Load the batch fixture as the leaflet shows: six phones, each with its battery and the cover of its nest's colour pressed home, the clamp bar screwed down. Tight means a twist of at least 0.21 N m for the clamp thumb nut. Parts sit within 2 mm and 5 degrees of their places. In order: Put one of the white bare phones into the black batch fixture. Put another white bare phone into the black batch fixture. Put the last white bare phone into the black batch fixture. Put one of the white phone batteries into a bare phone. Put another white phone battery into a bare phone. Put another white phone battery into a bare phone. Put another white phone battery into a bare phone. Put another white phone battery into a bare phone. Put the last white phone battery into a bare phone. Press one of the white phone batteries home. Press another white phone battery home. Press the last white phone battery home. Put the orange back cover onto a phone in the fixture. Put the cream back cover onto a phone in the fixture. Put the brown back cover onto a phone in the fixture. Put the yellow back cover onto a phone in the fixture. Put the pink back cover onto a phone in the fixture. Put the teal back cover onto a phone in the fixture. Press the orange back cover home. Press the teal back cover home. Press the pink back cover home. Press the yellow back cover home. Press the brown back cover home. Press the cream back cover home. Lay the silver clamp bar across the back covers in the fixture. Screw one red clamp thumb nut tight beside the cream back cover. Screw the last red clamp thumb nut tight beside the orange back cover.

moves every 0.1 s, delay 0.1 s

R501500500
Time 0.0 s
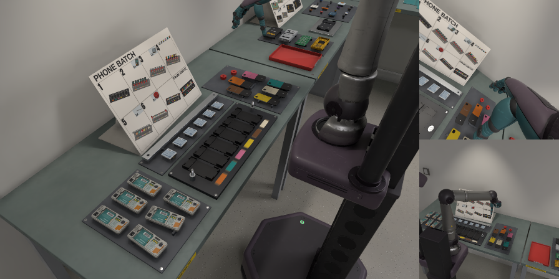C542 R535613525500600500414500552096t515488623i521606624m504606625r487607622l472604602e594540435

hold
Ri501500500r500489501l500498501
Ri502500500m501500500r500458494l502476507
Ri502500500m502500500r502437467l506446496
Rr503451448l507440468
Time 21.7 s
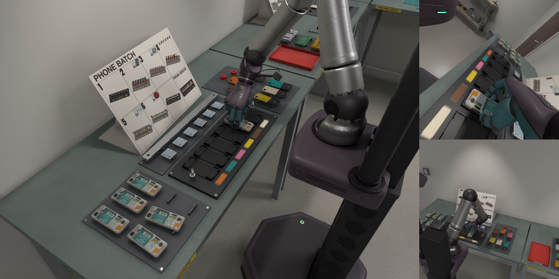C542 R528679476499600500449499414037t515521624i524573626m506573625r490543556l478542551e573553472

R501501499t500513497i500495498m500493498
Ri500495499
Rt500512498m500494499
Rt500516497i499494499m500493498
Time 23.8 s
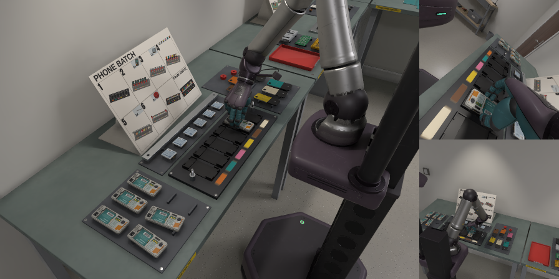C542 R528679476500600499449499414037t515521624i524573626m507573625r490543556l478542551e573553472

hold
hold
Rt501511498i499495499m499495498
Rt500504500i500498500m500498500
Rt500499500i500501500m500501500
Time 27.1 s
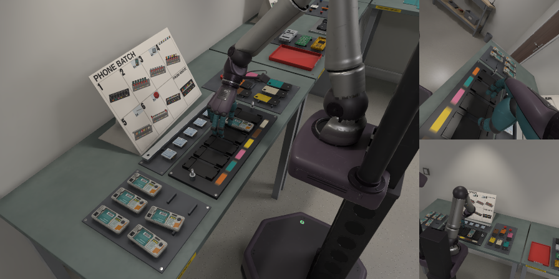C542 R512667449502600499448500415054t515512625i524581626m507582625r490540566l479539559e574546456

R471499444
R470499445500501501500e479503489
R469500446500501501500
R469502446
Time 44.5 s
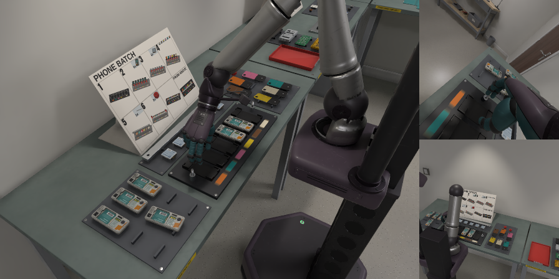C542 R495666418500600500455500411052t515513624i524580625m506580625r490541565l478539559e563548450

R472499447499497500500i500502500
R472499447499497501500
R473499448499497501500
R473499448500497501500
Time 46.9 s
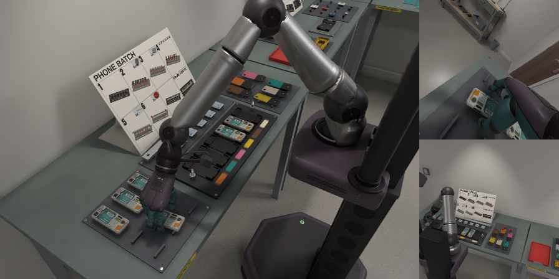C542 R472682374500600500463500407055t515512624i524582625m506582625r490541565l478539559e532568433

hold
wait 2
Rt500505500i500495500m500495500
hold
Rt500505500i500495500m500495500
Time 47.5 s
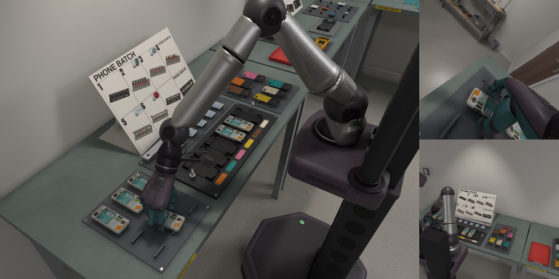C542 R472682374500600500463500407053t515513624i524581625m506581625r490541565l478539559e533567433

Rt500504500i500495500m500495500
Rt500504500i500495500m500495500
Rt500504500i500495500m500495500
Ri500499500m500499500
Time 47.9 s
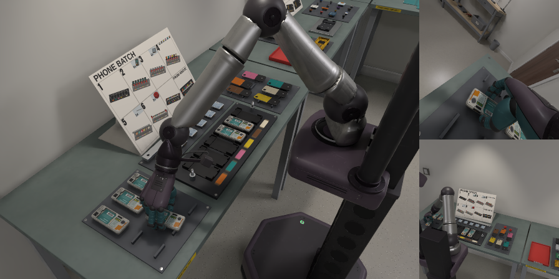C542 R472682374500600500463500407043t515517625i524575625m506575625r490541565l478539559e533567433

Rt501512498i499496499m500496498r500500498l501501498
Rt502519496i499492498m500492497r500500497
Rt502520495i499491498m500491497l501501497
Rt502521495i499489498m500489497r500500497
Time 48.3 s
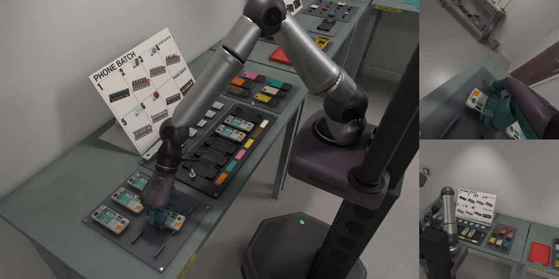C542 R472682374500600500463500407040t515519624i524574625m506574625r490541563l479540557e533567433

Rr500500497l500500498
Rt501515497i499492499m499492498r500500498
Rt500505500i500498500m500498500r500500501l500500501
Rt500499500i500501500m500501500
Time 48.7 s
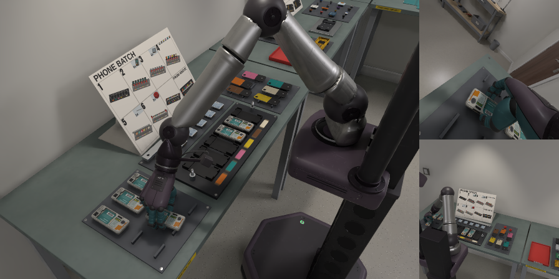C542 R472681374500600500463500407039t515519624i523574625m506574625r491541561l479540555e533567433

Rt500497500i500503500m500503500
Rt500497500i500504500m500504500
hold
Rt500498500r500500501
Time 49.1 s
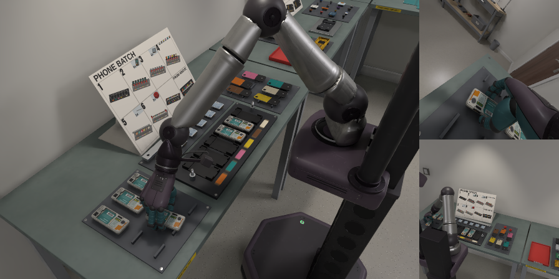C542 R472682374500600500463500407047t515516624i524577625m507577625r491541562l479540556e533567433

Ri500501500m500501500r500500502l500500501
Rm500501500l500500502
Ri500501500r500500502
hold
Rr500500502l500499501
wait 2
R501501500
R501502500
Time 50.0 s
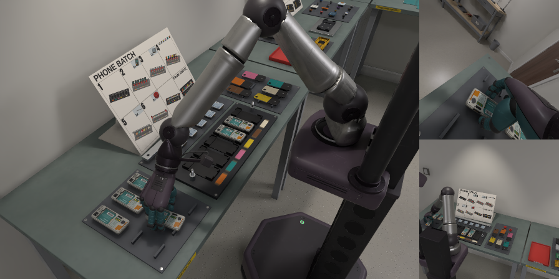C542 R472682374500600500463500407050t515514624i524579625m507579625r491541566l479539559e533567433

hold
hold
hold
Rt500505500i500495500m500495500
hold
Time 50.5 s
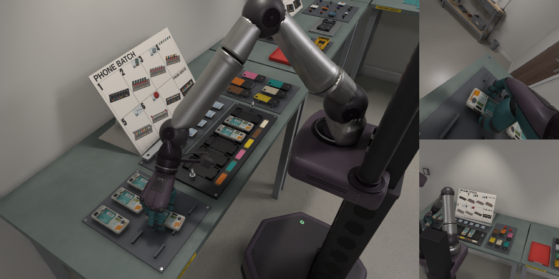C542 R472682374500600500463500407049t515514624i524579625m507579625r491541566l479539559e532568433

Rt500505500i500495500m500495500
Rt500499500i500498500m500499500
Rt501507499i500497499m500497499r499500499
Rt501515497i499493499m499494498r499500497l501501498
Rt502522495i499491498m499491497
Rt501520496r500500497l501500497
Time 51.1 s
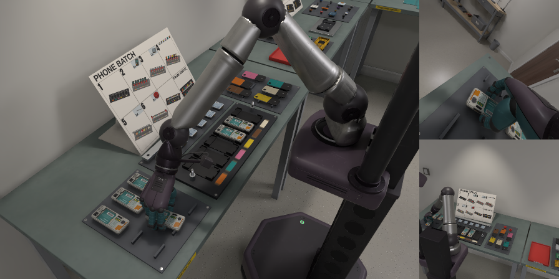C542 R472682374500600500463500407041t515518624i524574625m506574625r490541565l479539559e532568433

Rt501520496i499489498m500490497r500500497l500500498
Rl500500498
Rr500500497l500500498
hold
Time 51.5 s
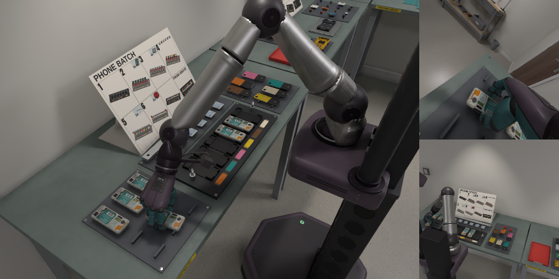C542 R472682374500600500463500407040t515519624i523574625m506574625r490540561l479540555e532568433

Rr500501497l501501498
R501497501
R502494500r500501497l500501498
R502489500
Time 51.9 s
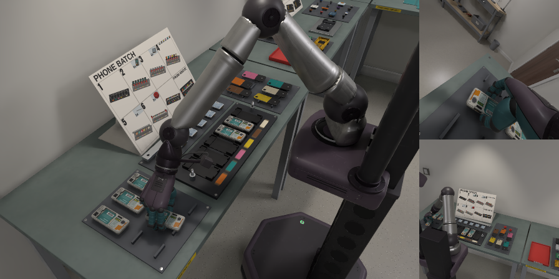C542 R472682374500600500463500407040t515519624i523574625m506574625r490541558l479541553e532568433

R502485499
R502479499r500501499l500501499
R502473500
R503468504
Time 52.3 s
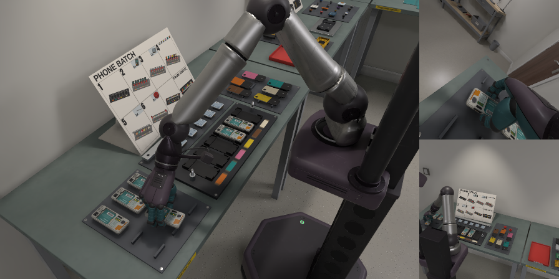C542 R472677374500600500463500407040t515519624i523574625m506574625r490542556l478542551e534565433

R505467509e521482498
R508472516500501500500
R512480523
R517489531500502500500
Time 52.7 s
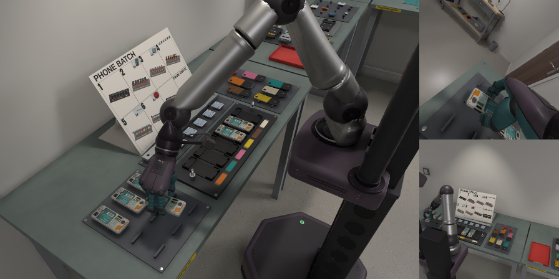C542 R473668377500600500462500407040t515519624i523574625m506574625r490542556l478542551e541560432

R521496539500502500500
R525500545500503500500
R528501549500503500500
R531501551500503500500
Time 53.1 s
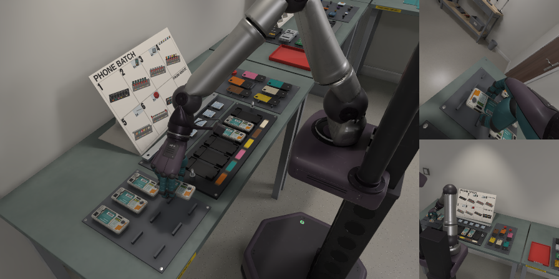C542 R480666390499600500460500408040t515519624i523574625m506574625r490542556l478542551e547555439

R533500552500503500500e527487520
R533499554500503500500
R531498554500503500500
R529498555500503499500
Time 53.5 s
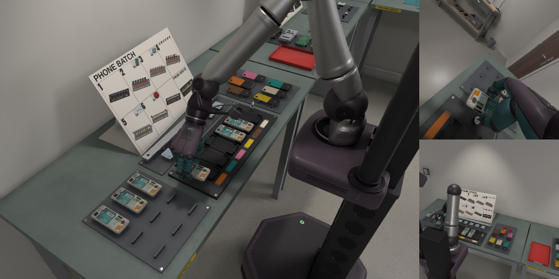C542 R490666407499600500456500410040t515519624i523574625m506574625r490542556l478542551e556551446

R529498555500503499500
R530498555500503499500
R530499556500503500500
R529499554500503500500
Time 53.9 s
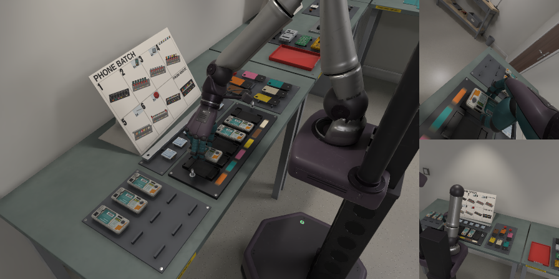C542 R499666425500600500453500412040t515519624i523574625m506574625r490542556l478542551e565548451

R527499550501503500500
R525500544501503500500
R523502538
R518507531e502501506
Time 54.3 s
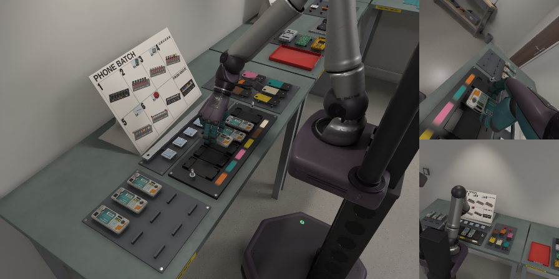C542 R507666441499600500450500413040t515519624i523574625m506574625r490542556l478542551e572546454

R512514522500501500500
R508521513
R505527507
R503526503
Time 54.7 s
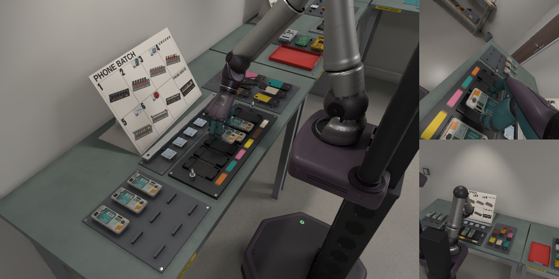C542 R511671448499600500449500414040t515519624i523574625m506574625r490542556l478542551e571547457

R502522500
R502514499
hold
hold
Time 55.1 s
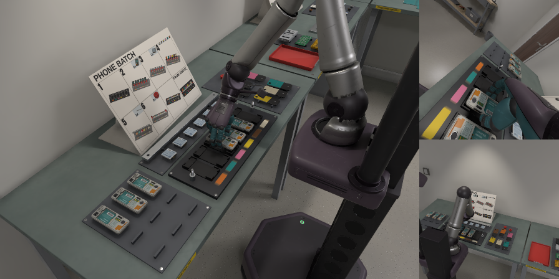C542 R512678449499600500449500414040t515519624i523574625m506574625r490542556l478542551e567551463

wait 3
R500501500500500499500
R500502500500501498500
R499503500
R500503500499501498500
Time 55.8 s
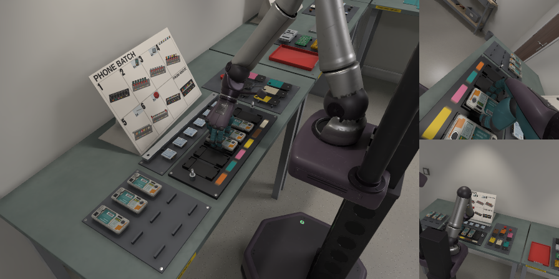C542 R511679449500600500449500414040t515519624i523574625m506574625r490542556l478542551e566551463

R500502500
hold
R501500500500500499500
hold
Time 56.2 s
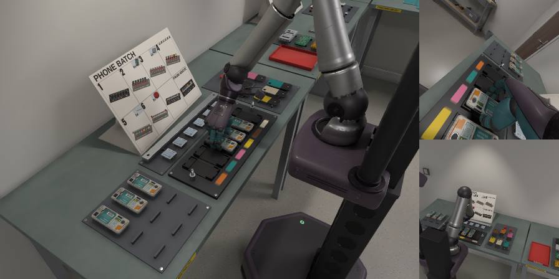C542 R511680449502600499448501414040t515519624i523574625m506574625r490542556l478542551e565552464

hold
hold
R500499501
hold
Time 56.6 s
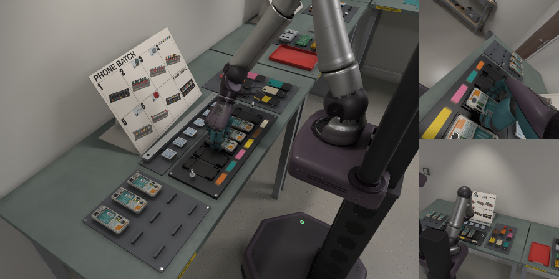C542 R511680449503600500448501414040t515519624i523574625m506574625r490542556l478542551e564552464

hold
R501501500
hold
R501502500
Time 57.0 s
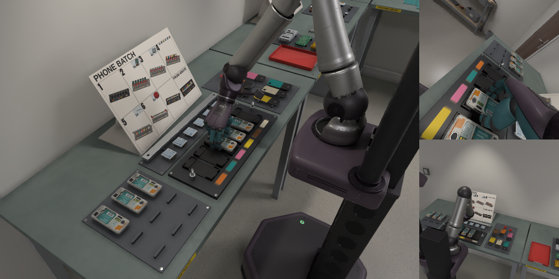C542 R511680449503600500448501414040t515519624i523574625m506574625r490542556l478542551e564552464

R501502500
R501502500
hold
R501501500
